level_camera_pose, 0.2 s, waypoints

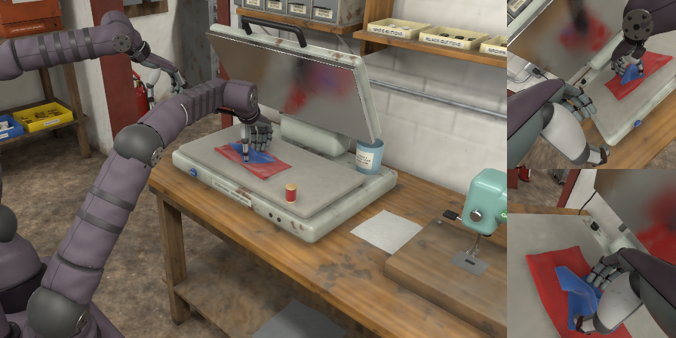R -9 636 1246, 0 100 0, 34 0 94, 56, tips 15 7 140, 21 78 140, 4 77 140, -13 78 136, -27 81 121. L -257 481 1269, 1 100 0, -84 1 -55, 56, tips 15 -6 139, 21 -77 140, 4 -77 140, -13 -78 136, -27 -81 121. Camera 1498, 0 49 87, 100 0 0
R498659562500600500534500594056t500500500i500500500m500500500r500500500l500500500 L436620567501600500416501445056t500500500i500500500m500500500r500500500l500500500

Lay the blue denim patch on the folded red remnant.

R498660561500600500534500594063t500496500i500503500m500504500r500503500l500502500 Lr500501500
